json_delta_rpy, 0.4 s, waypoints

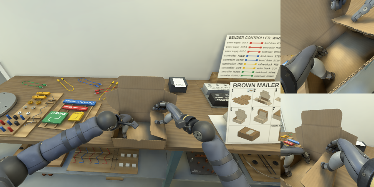R 557 -84 1003, 32 66 -68, 90 2 44, 51, tips 16 15 124, 21 81 126, 4 82 125, -12 83 122, -27 84 110. L 543 55 899, -2 -11 -99, -96 28 -1, 77, tips 15 -1 124, 21 -92 125, 4 -93 125, -12 -93 122, -27 -94 107. Base. Camera 134 -1 1456, 80 -1 -61, -1 -100 0

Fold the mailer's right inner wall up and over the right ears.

{"right": {"position": {"x": 8.1, "y": 0.5, "z": -17.9}, "rotation": {"roll": 2.6, "pitch": 2.3, "yaw": -6.4}, "grip": 0.61, "thumb": {"thumb_x": -0.8, "thumb_y": -6.6, "thumb_z": -0.1}, "index": {"index_x": 0.0, "index_y": 0.9, "index_z": 0.1}, "middle": {"middle_x": 0.0, "middle_y": 0.6, "middle_z": 0.0}, "ring": {"ring_x": -0.4, "ring_y": 0.5, "ring_z": 0.0}, "little": {"little_x": -0.2, "little_y": 0.3, "little_z": -0.3}}, "left": {"position": {"x": -2.9, "y": 1.3, "z": -11.9}, "rotation": {"roll": 0.4, "pitch": 2.5, "yaw": 0.0}, "grip": 0.77, "thumb": {"thumb_x": 0.2, "thumb_y": 0.4, "thumb_z": -0.5}, "index": {"index_x": -0.1, "index_y": -0.3, "index_z": -0.3}, "middle": {"middle_x": 0.0, "middle_y": 5.0, "middle_z": 1.0}, "ring": {"ring_x": 0.0, "ring_y": 0.6, "ring_z": 0.1}, "little": {"little_x": -0.1, "little_y": -0.7, "little_z": 0.1}}}
